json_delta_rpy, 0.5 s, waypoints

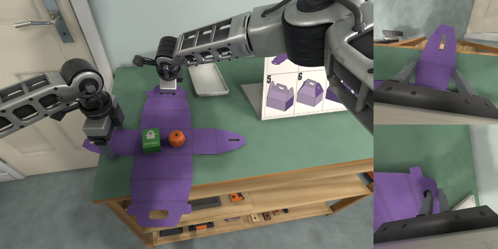R 643 -40 42, 54 5 -84, 84 -14 53, 14. L 460 129 14, 4 -1 -100, 99 -16 4, 89. Base. Head -10 48. Camera 118 -14 425, 66 -12 -74, -18 -98 0

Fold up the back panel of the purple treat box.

{"right": {"position": {"x": -35.8, "y": 6.7, "z": 60.4}, "rotation": {"roll": 2.3, "pitch": 13.8, "yaw": 0.4}, "grip": 0.11}, "left": {"position": {"x": 0.6, "y": -0.1, "z": -2.2}, "rotation": {"roll": 0.2, "pitch": 1.7, "yaw": 0.1}, "grip": 0.73}}
